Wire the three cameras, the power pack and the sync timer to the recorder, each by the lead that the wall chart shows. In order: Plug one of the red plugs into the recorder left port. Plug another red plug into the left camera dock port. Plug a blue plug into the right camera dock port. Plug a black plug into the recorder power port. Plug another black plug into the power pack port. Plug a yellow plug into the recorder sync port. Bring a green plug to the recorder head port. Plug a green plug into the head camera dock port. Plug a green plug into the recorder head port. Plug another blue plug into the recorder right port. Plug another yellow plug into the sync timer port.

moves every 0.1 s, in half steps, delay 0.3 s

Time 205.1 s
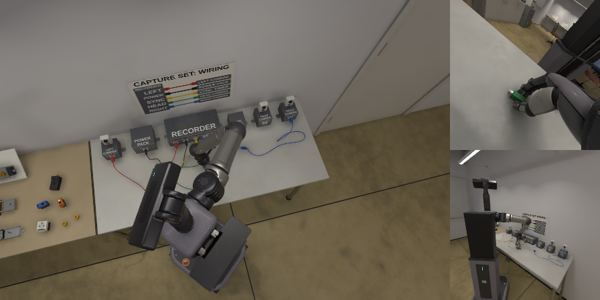C568 R496870371525595516538505408011t513528605i520551606m505552605r492534555e516777383

Rt503522490i498489495m499491495
Rt502518492i499491496m500493496r500500497
R499494499t502517494i498490497m500492497
R500482500500498500500t501512496i498492498m500495498r500500498
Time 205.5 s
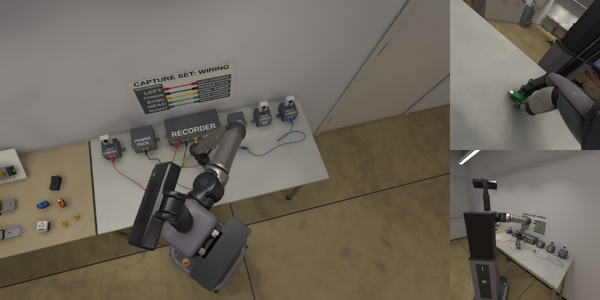C568 R496870371525595516538506408007t513530604i520550605m505550604r492534554e516777383

R502458510500488500500m499494498r500500498
R502436521500474500500t501512496m499495498r500500498
R502418532500462500500t501510497i499493498r500500498
R501410540500452500500t501511496r500501498
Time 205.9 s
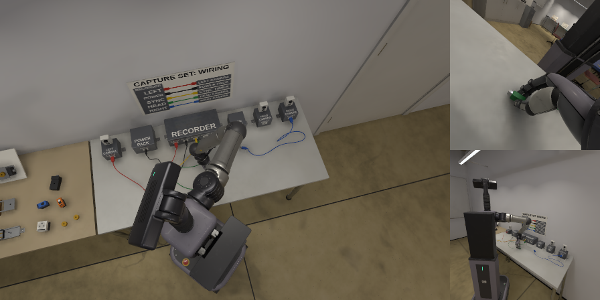C568 R496867372525595517540506408007t513530604i520549606m505550605r492534551e517776382

R500406544501450499500r500501498
R501408542501450499500t501512496
R501424537501458499500
R499444527501468499500t501511496m500496498r500501499
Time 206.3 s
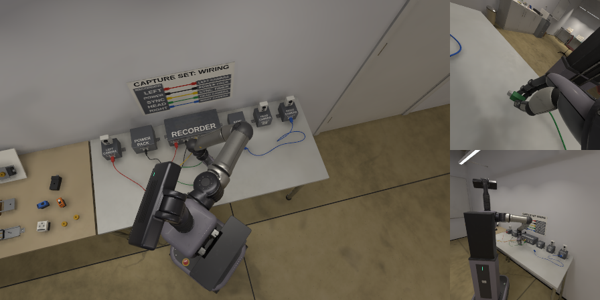C568 R496853379519596522562506422007t512530604i520549606m505550605r492535549e524771379

R499468516
R499484507t501508498i499495498m500497499r500501499
R499494501t501507498i500495498
Rt501508498
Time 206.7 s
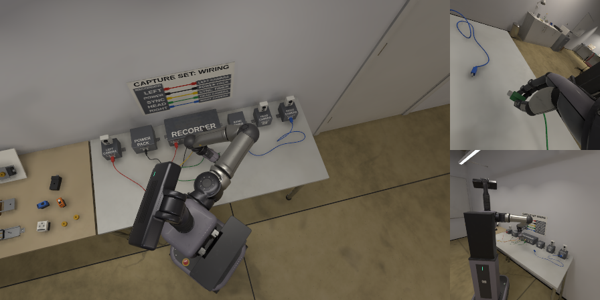C568 R495842385514595527577506436008t512530604i520549606m505550605r492536547e529770376

hold
hold
B497496497
B492489492
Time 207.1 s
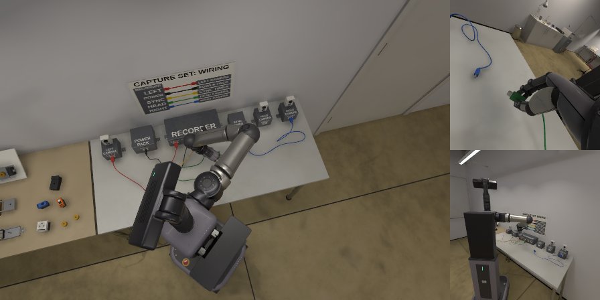C568 R495841385514595527577506437008t512529604i520549605m505551605r492536547e529770376

B486480485
Rt501508498i499496499 B480472479
B474465474
Rt502507498r500500501 B470459469
